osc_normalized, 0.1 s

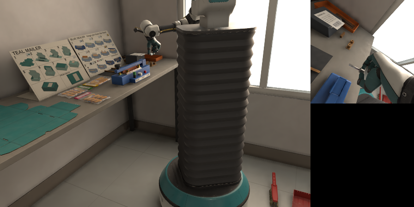R 243 -499 897, 13 5 -99, -62 -77 -12, 3, tips 18 33 106, 19 58 108, 6 45 62, -10 43 56, -22 41 51. Base. Camera 406 1292 1277, -9 -92 -38, -99 11 -5

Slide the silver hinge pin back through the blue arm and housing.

[0.017, 0.089, -0.006, 0.016, -0.035, -0.009, 1.00, 0.000, 0.000, 0.000, 0.000, 0.000, 0.000, 0.000, 0.000, 0.000, 0.000, 0.000, 0.000, 0.000, 0.000, 0.000, 0.000, 0.000, 0.000]
